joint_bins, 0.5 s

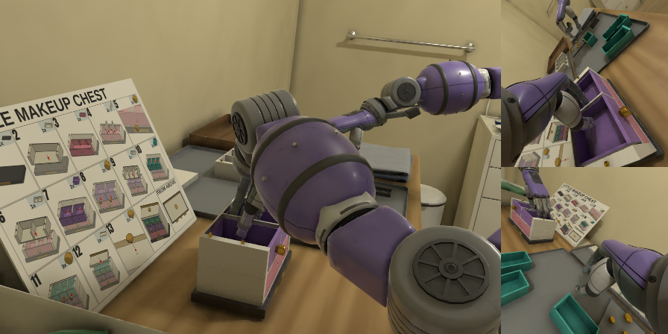R joints 132 86 -109 111 105 -28 -12, 516 -301 105, 18 26 -95, 86 43 28, 15, tips 15 25 125, 15 68 125, 6 43 74, -10 40 66. L joints 96 28 -52 86 79 -74 -48, 599 43 94, 25 1 -97, -4 100 0, 30, tips 15 -24 125, 21 -69 125, 4 -69 125, -13 -70 122. Torso joints 330. Base. Camera 419 728 426, 24 -92 -32, -95 -28 9

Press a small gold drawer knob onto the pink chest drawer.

118 127 137 77 183 97 122 39 128 128 128 128 128 128 128 128 128 128 128 128 128 128 128 128 128 128 128 79 128 128 128 128 128 128 128 128 128 128 128 128 128 128 128 128
